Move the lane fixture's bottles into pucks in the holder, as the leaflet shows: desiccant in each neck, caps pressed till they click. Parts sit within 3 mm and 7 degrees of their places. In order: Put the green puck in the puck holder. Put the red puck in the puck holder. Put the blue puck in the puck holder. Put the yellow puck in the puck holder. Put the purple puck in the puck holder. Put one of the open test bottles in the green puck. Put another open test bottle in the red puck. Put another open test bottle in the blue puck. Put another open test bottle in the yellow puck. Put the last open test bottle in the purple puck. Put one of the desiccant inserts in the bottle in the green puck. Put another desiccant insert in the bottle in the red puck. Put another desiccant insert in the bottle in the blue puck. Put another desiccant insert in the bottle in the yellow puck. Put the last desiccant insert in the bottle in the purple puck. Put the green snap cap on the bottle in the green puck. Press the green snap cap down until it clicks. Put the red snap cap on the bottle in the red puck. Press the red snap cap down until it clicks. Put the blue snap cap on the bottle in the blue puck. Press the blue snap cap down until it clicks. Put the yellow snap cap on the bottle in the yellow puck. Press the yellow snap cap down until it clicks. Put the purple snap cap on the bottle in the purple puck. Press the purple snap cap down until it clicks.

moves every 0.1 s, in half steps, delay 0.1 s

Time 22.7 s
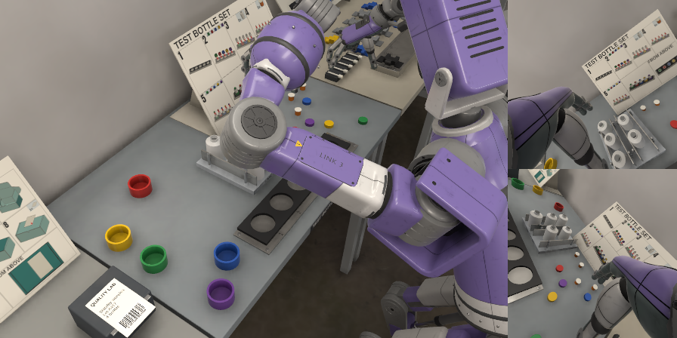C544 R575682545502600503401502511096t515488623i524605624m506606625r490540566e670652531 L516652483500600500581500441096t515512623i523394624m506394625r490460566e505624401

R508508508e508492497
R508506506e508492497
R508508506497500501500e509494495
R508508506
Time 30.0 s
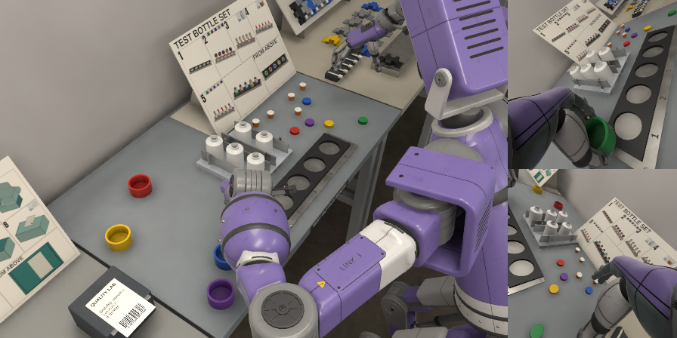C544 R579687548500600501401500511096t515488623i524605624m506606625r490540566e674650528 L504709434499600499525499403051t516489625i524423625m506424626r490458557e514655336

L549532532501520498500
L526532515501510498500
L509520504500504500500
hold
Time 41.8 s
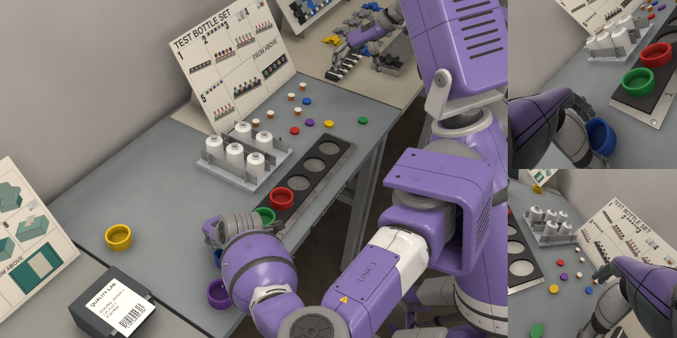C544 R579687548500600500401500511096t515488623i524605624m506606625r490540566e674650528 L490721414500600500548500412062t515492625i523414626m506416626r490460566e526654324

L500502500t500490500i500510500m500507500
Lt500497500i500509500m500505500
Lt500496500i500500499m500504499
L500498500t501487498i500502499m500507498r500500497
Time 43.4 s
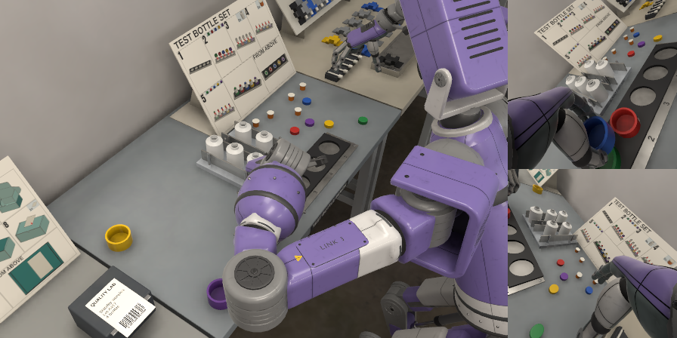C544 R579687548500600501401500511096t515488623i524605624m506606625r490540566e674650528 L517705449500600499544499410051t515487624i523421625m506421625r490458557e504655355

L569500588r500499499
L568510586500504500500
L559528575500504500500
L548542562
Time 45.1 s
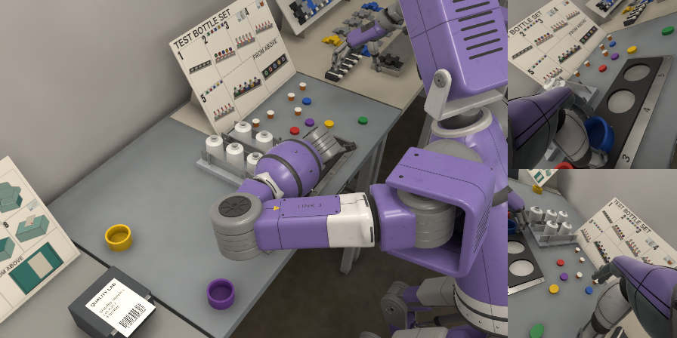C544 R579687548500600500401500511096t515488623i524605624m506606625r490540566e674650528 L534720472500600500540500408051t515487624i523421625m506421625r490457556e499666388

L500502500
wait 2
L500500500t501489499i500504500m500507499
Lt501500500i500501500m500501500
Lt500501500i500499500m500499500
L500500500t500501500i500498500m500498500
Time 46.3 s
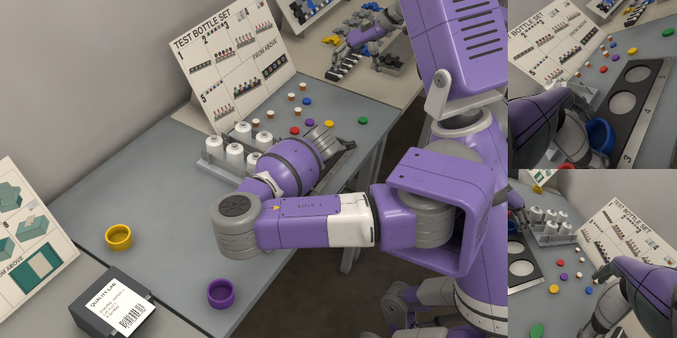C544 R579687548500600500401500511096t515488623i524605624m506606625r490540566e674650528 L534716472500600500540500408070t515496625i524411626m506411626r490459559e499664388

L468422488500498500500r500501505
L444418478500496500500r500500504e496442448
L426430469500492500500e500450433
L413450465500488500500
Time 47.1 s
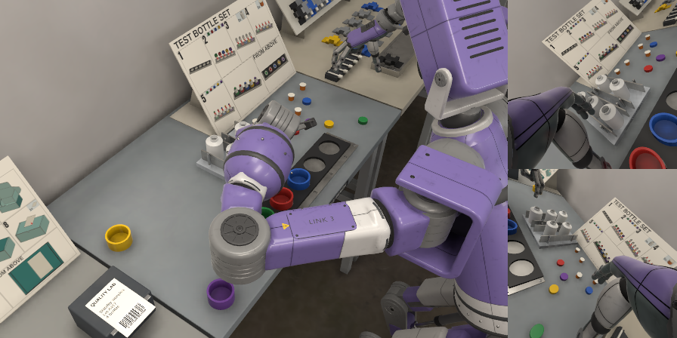C544 R579687548500600500401500511096t515488623i524605624m506606625r490540566e674650528 L502695459500600500553500415080t515501625i524406625m506405626r490459565e501651363

L398502459500482500500
L398508459500480500500
L400512459500480500500
L400512459499480502500e507498479
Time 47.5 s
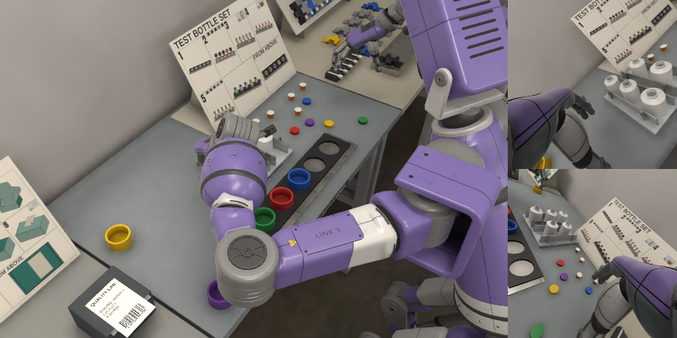C544 R579687548500600500401500511096t515488623i524605624m506606625r490540566e674650528 L481696450501600500564500423080t515501625i524406625m506405626r490459565e503653356

L396512458499480502500
L398512459499480502500
L398512459502480501500
L398514459502482501500
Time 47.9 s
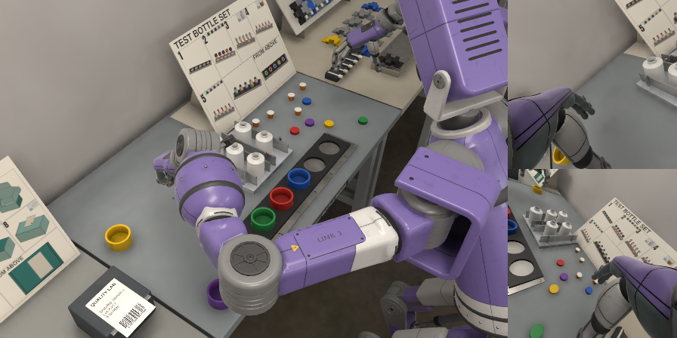C544 R579687548500600500401500511096t515488623i524605624m506606625r490540566e674651528 L459699441501600500574500433080t515501625i524406625m506405626r490459565e504653354

L398514459499482502500
L400522459499482502500
L407530462499484502500
L415546466499488502500
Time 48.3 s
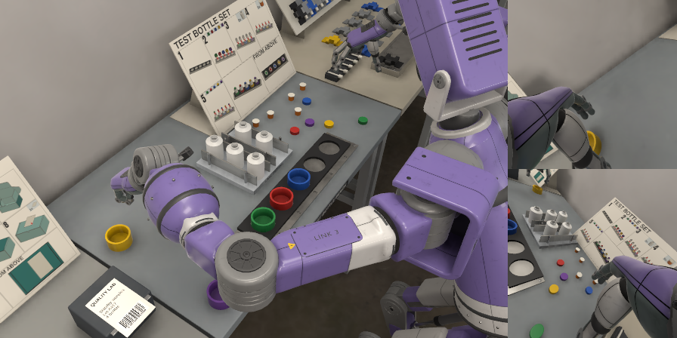C544 R579687548500600500401500511096t515488623i524605624m506606625r490540566e674651528 L437703432501600500582499443080t515501625i524406625m506405626r490459565e502655358

L431556473499490502500
L457554484501492503500e495514522
L483540495501496503500
L496524500
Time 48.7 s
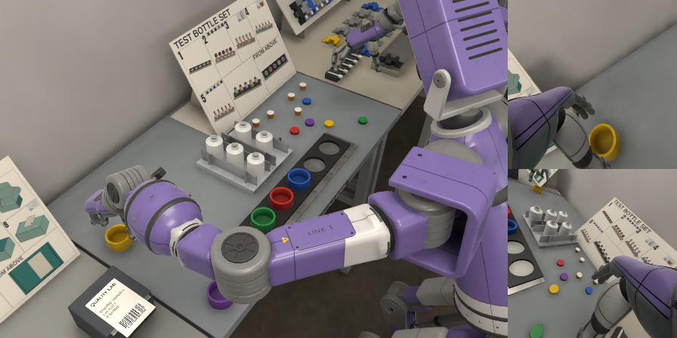C544 R579686548500600501401500511096t515488623i524605624m506606625r490540566e674650528 L427713428500600501585500448080t515501625i524406625m506405626r490459565e501658363

hold
hold
hold
L502522501t500498500i500503500m500502500
L503542499498500499500t500492500i500508500m500508500
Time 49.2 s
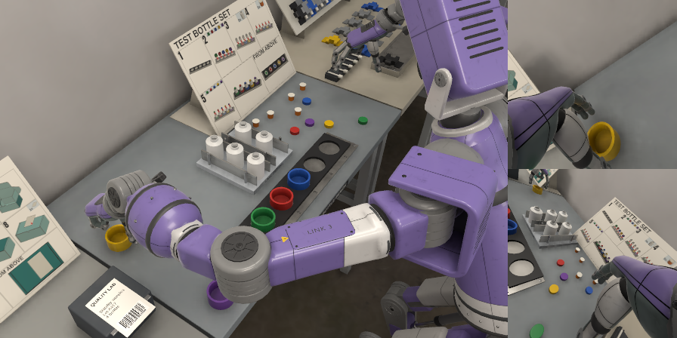C544 R579687548500600500401500511096t515488623i524605624m506606625r490540566e674650528 L427715428500600500585501448080t515501625i524406625m506405626r490459565e501659363

L503534499t500489500i500512500m500511500
Lt500489500i500512500m500512500
L501502503t500490500i500512500m500512500
Lt500490500i500505500m500505500
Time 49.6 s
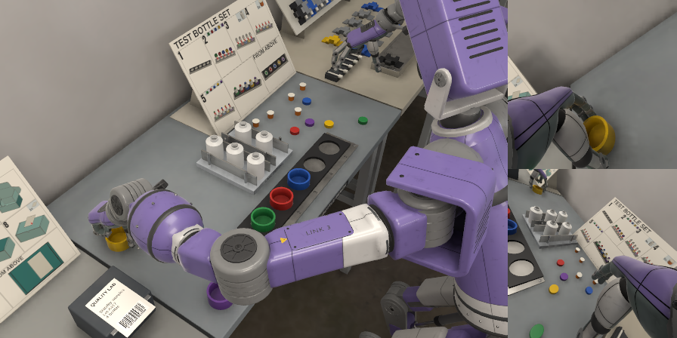C544 R579687548500600500401500511096t515488623i524605624m506606625r490540566e674650528 L427721427500600500585500448055t515489625i524419625m506418626r490459565e501661364

L500500500t500502500i500501500m500501500
L500498500t501494500i499503500m500503499
L502490501t502486498i499507499m500508498r500500497
L507476503t502479497i499510498m500510497
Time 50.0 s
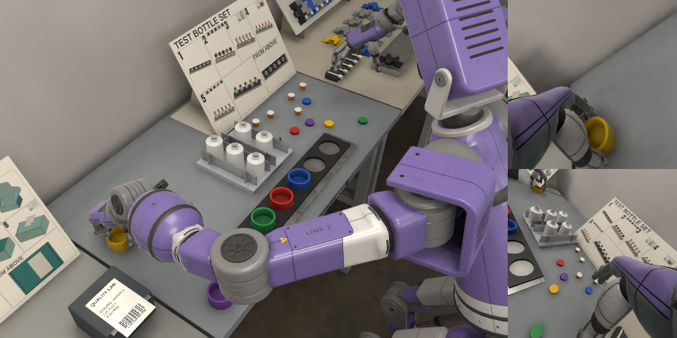C544 R579687548500600500401500511096t515488623i524605624m506606625r490540566e674650528 L427720428500600499585500448053t515489625i524421626m506421626r490459565e501661364

L523460512r500500497
L544452523500504500500t501479497i499512499m500511498r500500497
L568454535500508500500i499512499
L584462543500510500500r500500497
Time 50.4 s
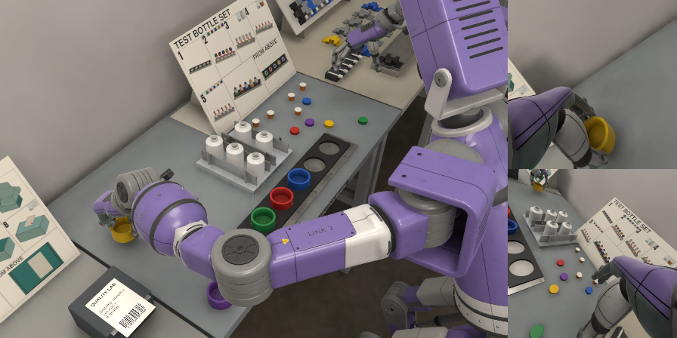C544 R579687548500600500401500511096t515488623i524605624m506606625r490540566e674650528 L434712431500600500584500446051t515488624i524422626m506422625r490459561e502657359

L591470546500512500500
L593478546501512498500i499511498r500499497
L593480546501514498500
L595480547499516497500e498488506
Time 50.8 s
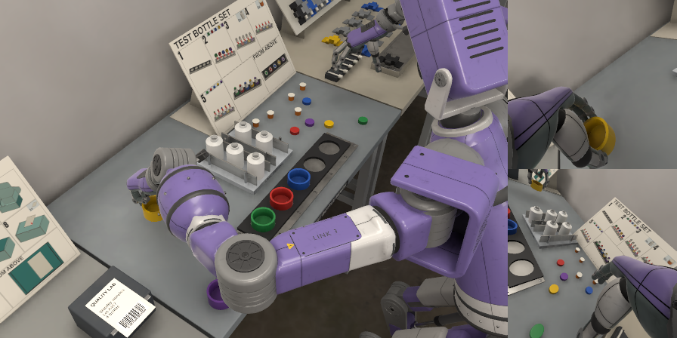C544 R579687548500600500401500511096t515488623i524605624m506606625r490540566e674650528 L454706441499600500579500439051t515488625i524423626m507422626r490459558e503656357

L594480549498516499500r500499499e495486511
L596482550500516500500
L593482546501518498500
L593480546499518497500
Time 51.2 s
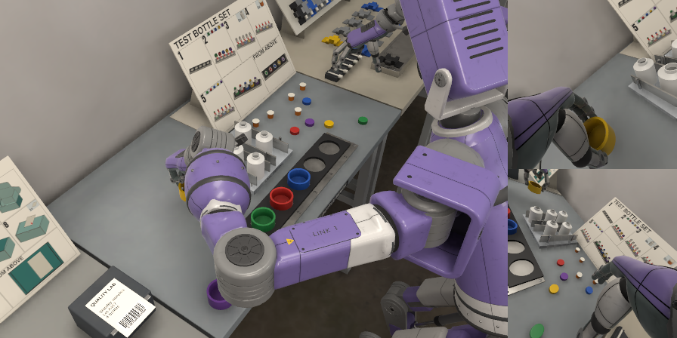C544 R579687548500600500401500511096t515488623i524605624m506606625r490540566e674650528 L474702451499600500572501430051t515488625i524423625m507422626r490458556e502654360

L594478549499518497500
L594480549500518500500
L593482546500518500500
L593482546501518498500e491486553
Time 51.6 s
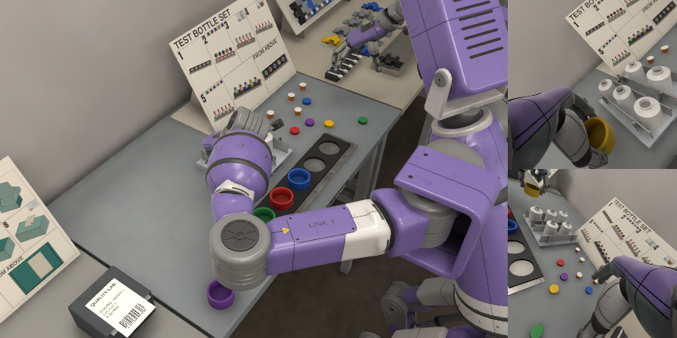C544 R579687548500600500401500511096t515488623i524605624m506606625r490540566e674650528 L494698462499600500562500421051t515488625i524423625m507422626r490457556e499653369

L596482550501518498500e491482561
L596484550500518500500
L597490548498518499500
L597496548501518498500
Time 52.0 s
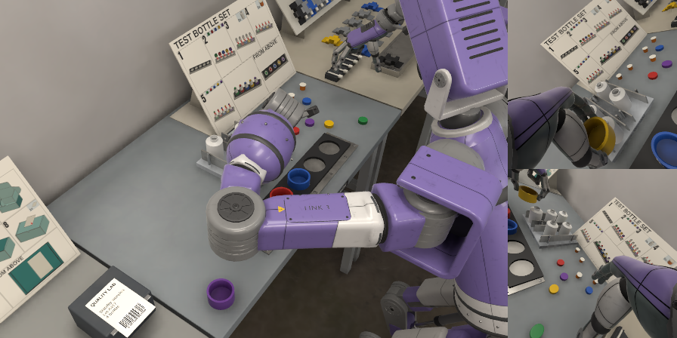C544 R579687548500600500401500511096t515488623i524605624m506606625r490540566e674650528 L514694472499600500551500414051t515488625i524423625m507422626r490457556e498650383

L595506547501516498500
L593516546500514500500
L587534546500514500500
L579550540500512500500
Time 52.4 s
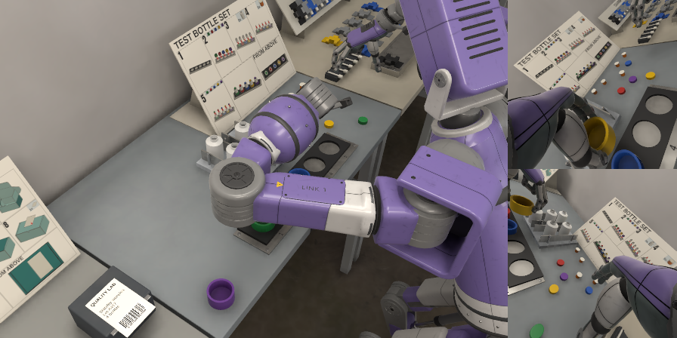C544 R579687548500600501401500511096t515488623i524605624m506606625r490540566e674650528 L535696483499600500540500409051t515488625i524423625m507422626r490457556e500652401

L559568530501510498500
L540578519501510498500
L520564509
L507542503502504501500
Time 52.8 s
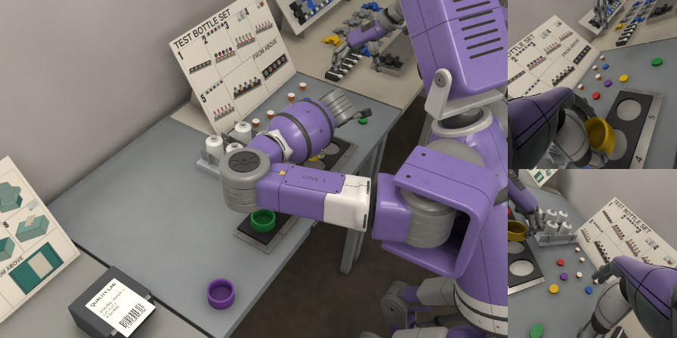C544 R579687548500600500401500511096t515488623i524605624m506606625r490540566e674650528 L546711488500600499533499406051t515488625i524423625m507422626r490457556e503661410

L502520501
L500508500
hold
hold
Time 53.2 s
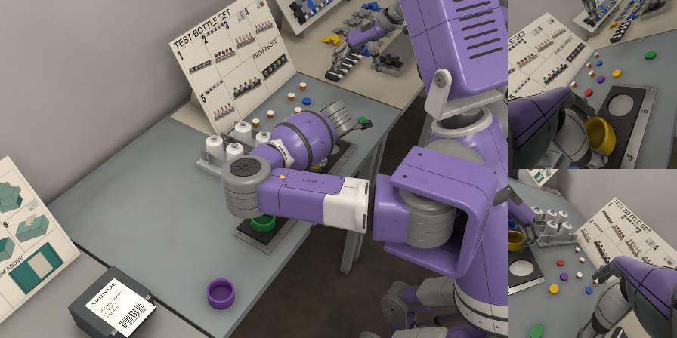C544 R579687548500600500401500511096t515488623i524605624m506606625r490540566e674650528 L547715489500600500532500405051t515488625i524423625m507422626r490457556e503663409

L497508501
L497516503
L498518504
L499516502
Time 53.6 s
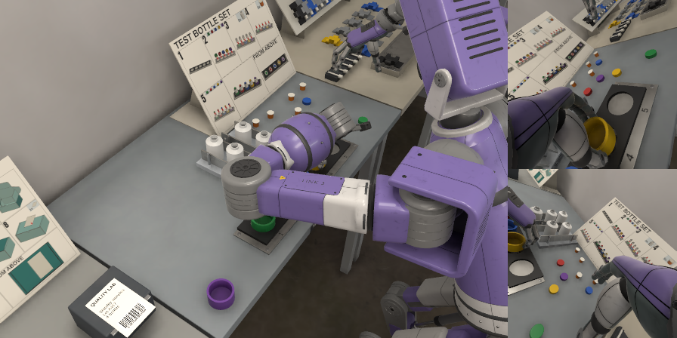C544 R579687548500600500401500511096t515488623i524605624m506606625r490540566e674650528 L546717489500600500533500405051t515488625i524423625m507422626r490457556e503664409

L500514500
L500512500
L500504500
hold
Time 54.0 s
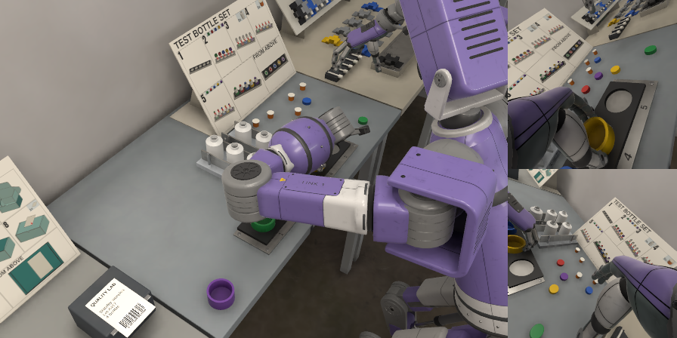C544 R579687548500600500401500511096t515488623i524605624m506606625r490540566e674650528 L546720489500600500532500405051t515489624i524423625m506422625r490457556e503665409

hold
Lt501483498i499508499m499508498
L500500500t500494500i500503500m500503500
Lt500501500i500499500m500499500
Lt500501500i500499500
L500500500t500501500i500498500m500498500
L500498500t500502500i500498500m500498500
L498484499t500505500i500493500m500493500r500501501
L494468498t500510500i500488500m500488500r500501505
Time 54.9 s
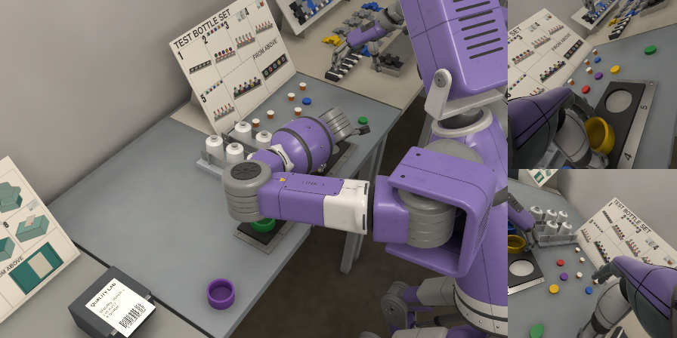C544 R579687548500600500401500511096t515488623i524605624m506606625r490540566e674650528 L546719489500600500532500405057t515492625i524420626m507419626r490457556e503665409

L484446487t500510500i499487500m500488500r500501505
L468430473500498500500t500505500r500501506
L449436456500496500500r500501505e481452438
L433450443498494499500e482458416
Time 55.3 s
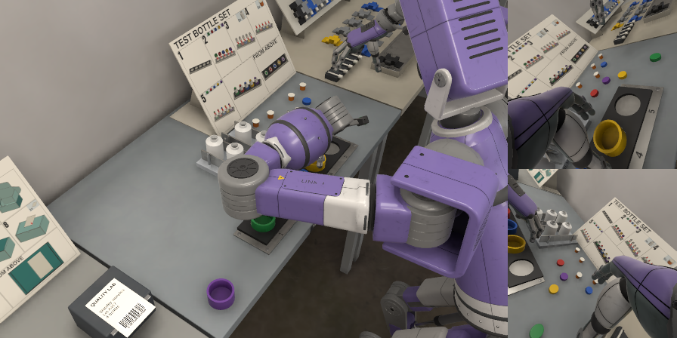C544 R579687548500600500401500511096t515488623i524605624m506606625r490540566e674650528 L541707485499600500533501406080t515501625i524406626m507406626r490459563e500656401

L426466434498492499500
L425478426500490500500r500500501
L427490421500488500500
L428496419500488500500
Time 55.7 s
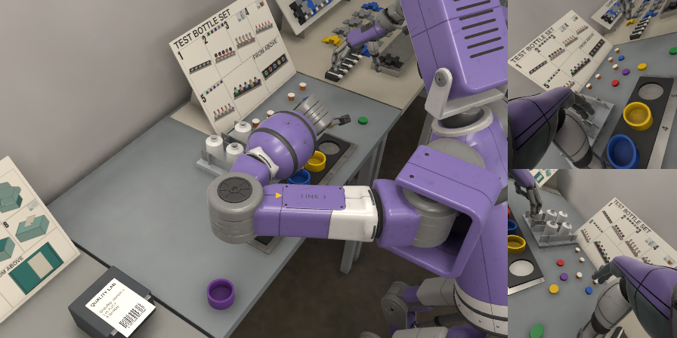C544 R579687548500600500401500511096t515488623i524605624m506606625r490540566e674650528 L526700470500600500539500408080t515501625i523405626m507406626r490460566e498652378

L433504417498488499500
L437508414498486499500
L441508414498486499500
L445508411500488500500
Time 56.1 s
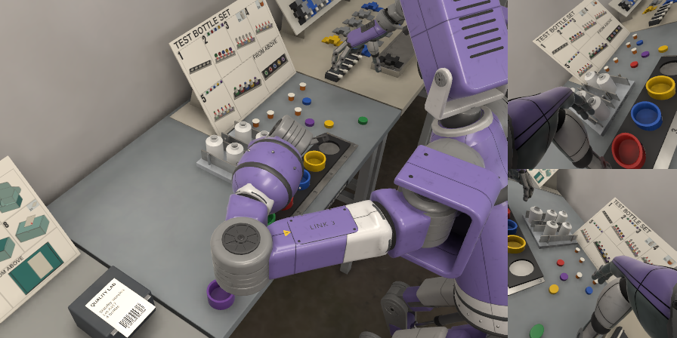C544 R579687548500600500401500511096t515488623i524605624m506606625r490540566e674650528 L512701452500600500548500412080t515501625i523405626m507406626r490460566e504653354

L446510407499488502500
L450510404498486499500
L454508404498486499500
L457508401500486500500
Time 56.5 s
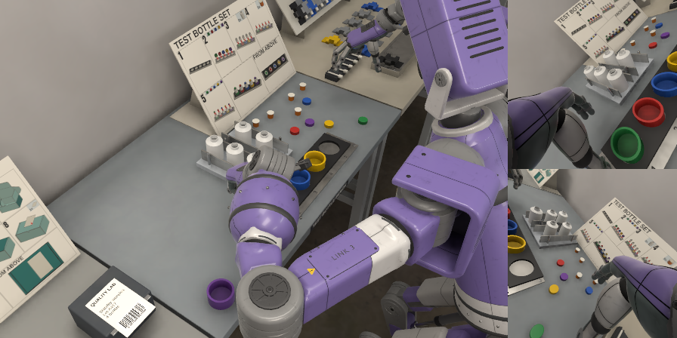C544 R579687548500600500401500511096t515488623i524605624m506606625r490540566e674650528 L500703432500600500556500417080t515501625i523405626m507406626r490460566e516653333

L464508402500488500500
L463508399500488500500
Re500502500 L465512398498488499500e580498441
L472516399498488499500e579500447
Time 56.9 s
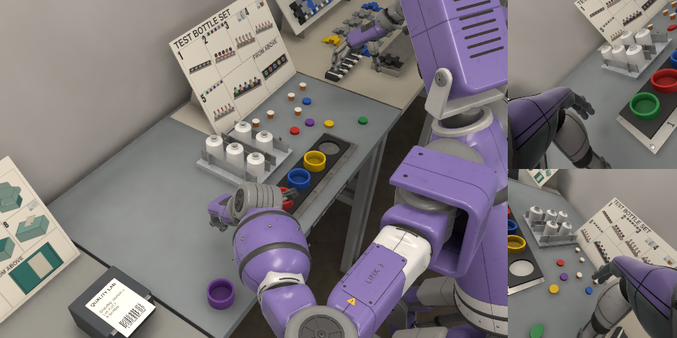C544 R579687548500600500401500511096t515488623i524605624m506606625r490540566e674650528 L492705410500600500564500423080t515501625i523405626m507406626r490460566e533651319

L477528405500490500500e572500459
L481538418499494502500e558494471
L487540449499496502500e533500484
L495534476498496499500e511502494
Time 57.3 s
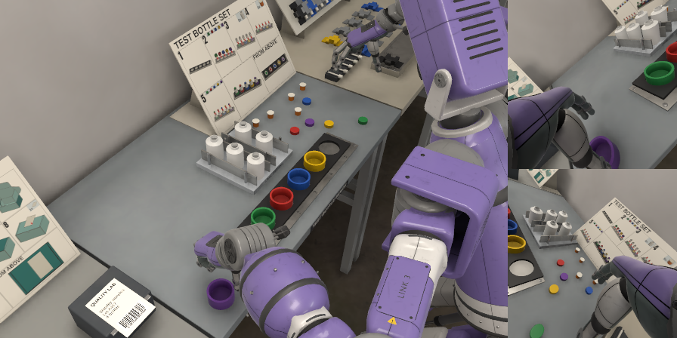C544 R579687548500600500401500511096t515488623i524605624m506606625r490540566e674650528 L488711391500600500568500427080t515501625i523405626m507406626r490460566e545651312

L499520493
hold
hold
hold
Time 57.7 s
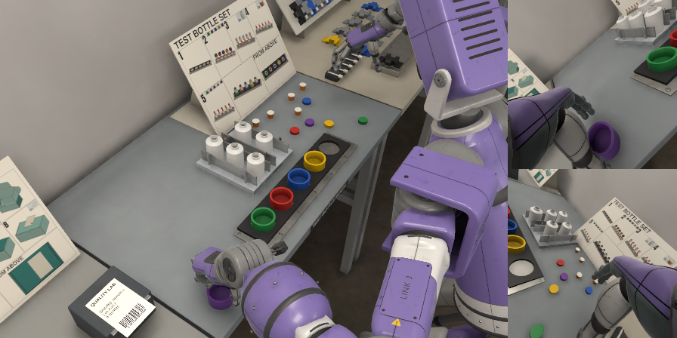C544 R579687548500600500401500511096t515488623i524605624m506606625r490540566e674650528 L488715390500600499569499428080t515501625i523405626m507406626r490460566e545651312

L500522500502500501500t500496500i500505500m500505500
L500542500t500490500i500510500m500510500
L500534500t500490500i500511500m500511500
Lt500490500i500511500m500512500
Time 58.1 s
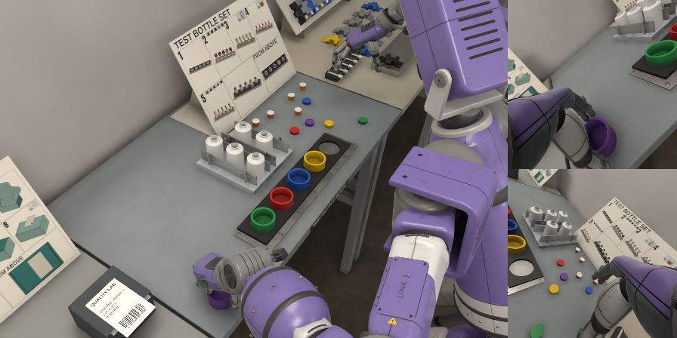C544 R579687548500600500401500511096t515488623i524605624m506606625r490540566e674650528 L488721390500600500569500428063t515493625i523415626m507415626r490460566e544651312

L500502500t500490500i500511500m500511500
L500500500t500491500i500504500m500506500
Lt501498500m500502499
L500498500t501490499i500504499m500505498r500500498
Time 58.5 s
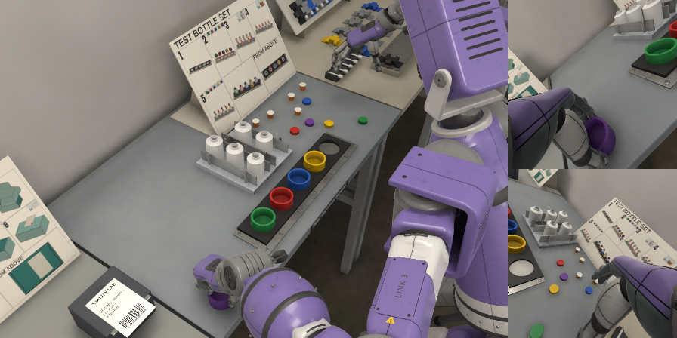C544 R579687548500600500401500511096t515488623i524605624m506606625r490540566e674650528 L488721390500600500569500428053t515489625i524421626m507421626r490460566e544651313

L500488500t501482497i499508498m500509497r500500497
L502472505t501480497i499509498m499510497r500500497
L505450524500502500500t501478497i499511499m499512498r500500497
L511436546r500500497
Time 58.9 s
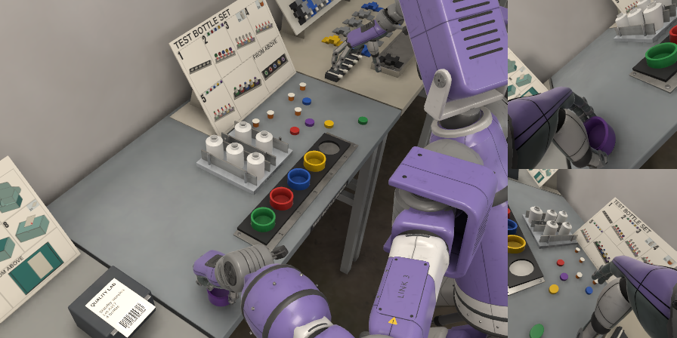C544 R579687548500600500401500511096t515488623i524605624m506606625r490540566e674650528 L488715392500600500569500428051t515488624i524422625m506422625r490460562e544651312

L519442571500504500500r500500497
L528456592500506500500m500511497r500500497
L533468606500508500500
L538480610500510500500r500499498
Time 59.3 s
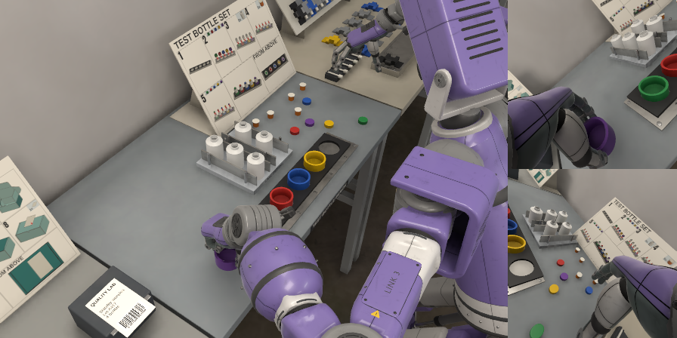C544 R579687548500600501401500511096t515488623i524605624m506606625r490540566e674650528 L493705410500600500566500425050t515488625i524422625m506423626r490460559e532652320

L540490609500510500500
L543496603500510500500e416502584
L548498606502512501500r500499498e421498592
L549498604502512501500
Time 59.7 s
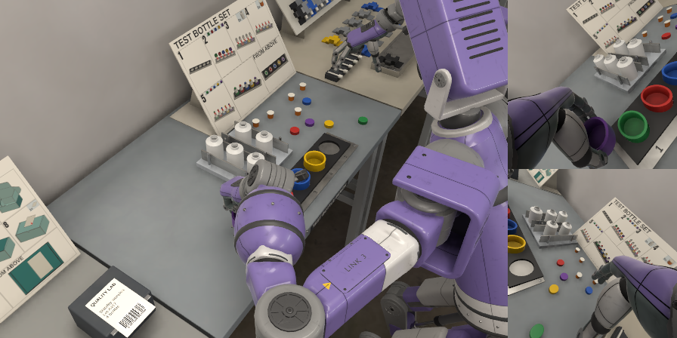C544 R579687548500600501401500511096t515488623i524605624m506606625r490540566e674650528 L503703433500600500560500420050t515488625i524422625m506423626r490458557e513653338

L553500601500512500500
L554498602500512500500
L558500599500514500500
L559500595500514500500
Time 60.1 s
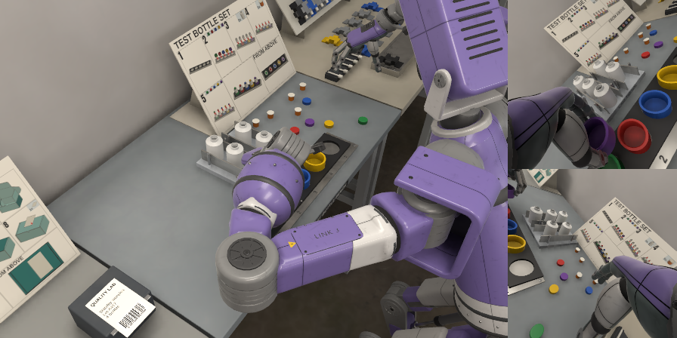C544 R579687548500600501401500511096t515488623i524605624m506606625r490540566e674651528 L514703455500600500552500415050t515488625i524422625m506423626r490458556e501654362

L564498595502512501500e479500621
L568498595502512501500e488496623
L569498588500512500500
L573500588501512498500
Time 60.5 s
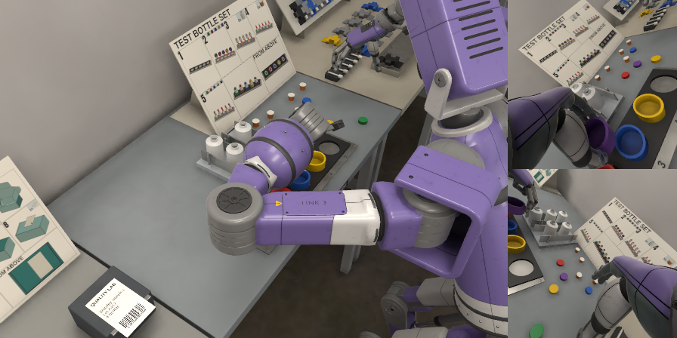C544 R579687548500600500401500511096t515488623i524605624m506606625r490540566e674650528 L528703475500600499544500410050t515488625i524422625m506423626r490458556e498653389

L576498587503512499500
L578502583502510501500
L580506582500510500500
L580516578500510500500
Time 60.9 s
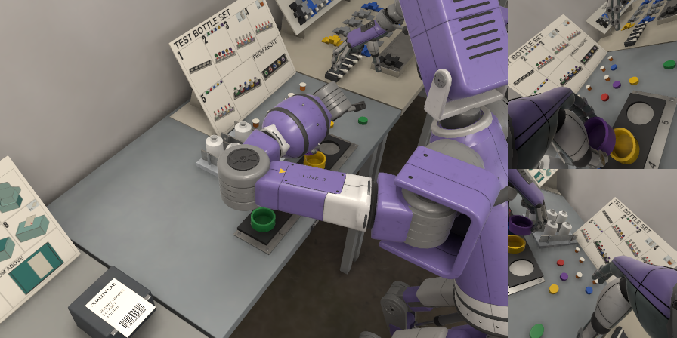C544 R579687548500600501401500511096t515488623i524605624m506606625r490540566e674650528 L545703493500600500537500407050t515488625i524422625m506423626r490458556e503655413

L575532569502508501500
L563546555502506501500
L538548534503504499500t500478496m501511497r499499500
L516540513503504499500
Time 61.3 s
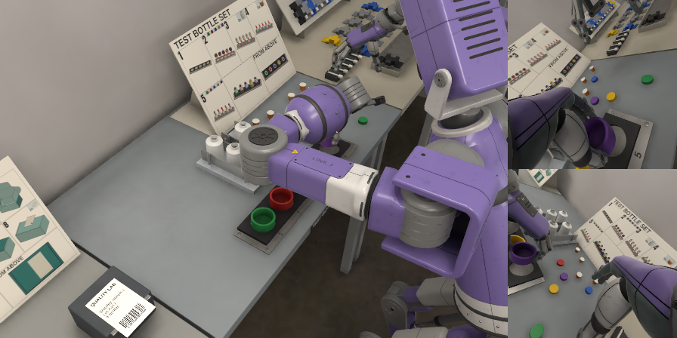C544 R580687548500600500401500511096t515488623i524605624m506606625r490540566e674650528 L558712505500600500533500405050t515488624i524422625m506423626r490458556e512660428

L504524502
hold
hold
hold
L497508501
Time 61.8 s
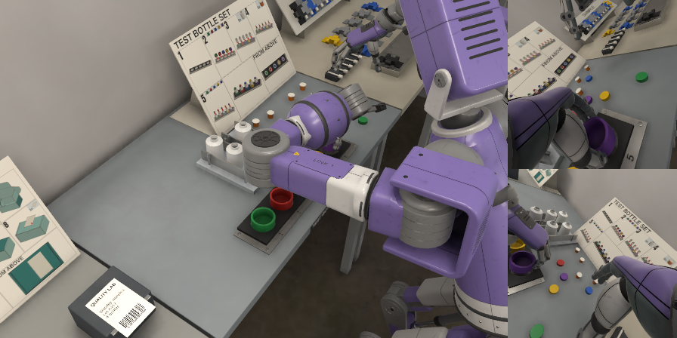C544 R579687548500600500401500511096t515488623i524605624m506606625r490540566e674650528 L558715505500600501532501405050t514488624i524422625m507423626r489457556e512662428

L497516503
L499520502t502479497
L502518501
L500512500
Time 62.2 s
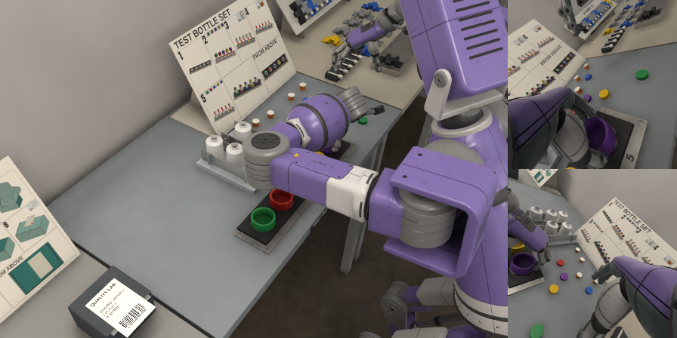C544 R579687548500600500401500511096t515488623i524605624m506606625r490540566e674650528 L558718506500600501532500405050t514488624i524422625m507423626r489457556e513664428

L498506499
L498504499
L500502500
hold
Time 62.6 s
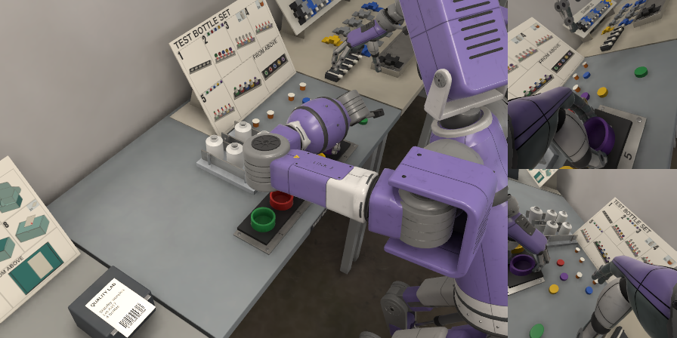C544 R579687548500600500401500511096t515488623i524605624m506606625r490540566e674650528 L558720506500600501532501405053t515490624i524421626m507422626r489457556e512664428

hold
L500500500t501489499i499505499m500506499
Lt501500500i500500501m500501500
Lt500501500i500499500m500499500
Lt500501500i500498500m500498500
L500498500t500501500i500498500m500498500
L500496500t500502500i500497500m500497500
L500486500t500507500i500492500m500491500r500502504
L496474500t500508500i500490500m500489500r500501505
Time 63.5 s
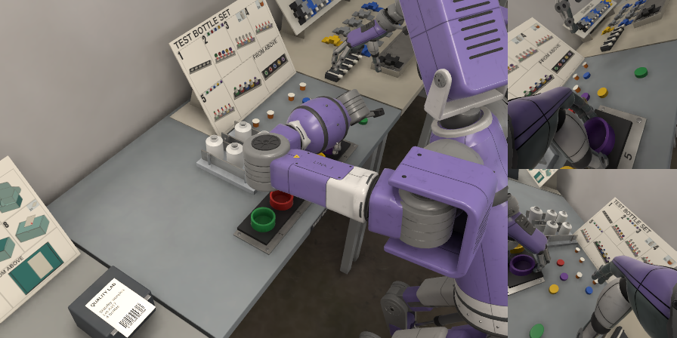C544 R579687548500600500401500511096t515488623i524605624m506606625r490540566e674650528 L558718506500600501532501405061t514493624i524417626m507417626r489458557e512664428

L479458498t500505500r501501505
L459448493497504501500m499496499r501501505
L434448491497506501500r500501505
L416456488500508500500r500501504
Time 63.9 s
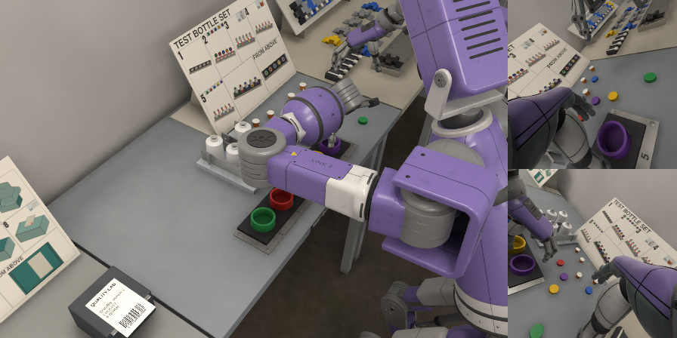C544 R579687548500600500401500511096t515488623i524605624m506606625r490540566e674650528 L550709505499600500530500404074t514498624i524409626m506409625r490459564e508657423

L405460488500510500500t501499500
L405466488500512500500
L405468488500512500500
L404472485500512500500
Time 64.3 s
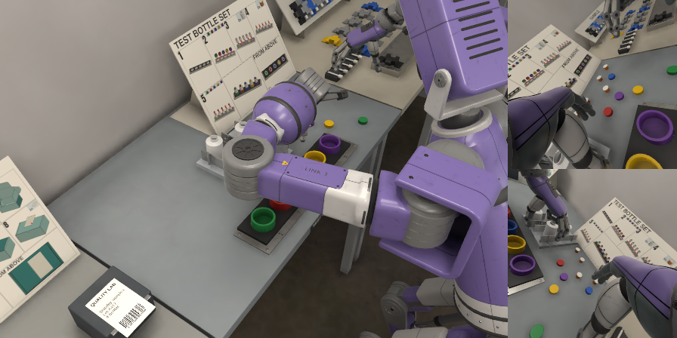C544 R579687548500600500401500511096t515488623i524605624m506606625r490540566e674650528 L530701502500600500521500402074t515498624i524409626m506408625r490460566e502653409

L414480487500510500500
L424494489500506500500
L450510494500504500500
L476518496
